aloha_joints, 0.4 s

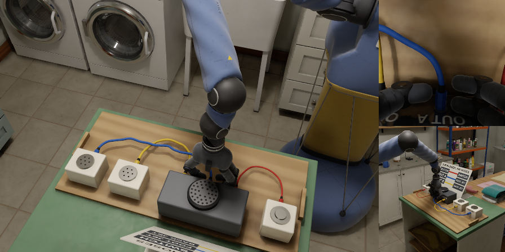R joints -47 129 33 110 -61 16 46, 703 -455 896, 2 1 -100, -7 100 1, 23, tips 0 -24 159, 15 22 160, -15 23 160. Torso joints 601. Base. Camera 1268 -310 1858, -60 -23 -77, -36 93 1
[-0.817, 2.243, 0.573, 1.920, -1.064, 0.282, 0.803, 0.15, 0.000, -0.024, 0.159, 0.015, 0.022, 0.160, -0.015, 0.023, 0.160, 0.601, 0.000, 0.000, 0.000]

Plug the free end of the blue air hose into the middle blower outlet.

[-0.811, 2.241, 0.567, 1.930, -1.058, 0.273, 0.768, 0.15, 0.000, -0.024, 0.159, 0.015, 0.022, 0.160, -0.015, 0.024, 0.160, 0.601, 0.000, 0.000, 0.001]
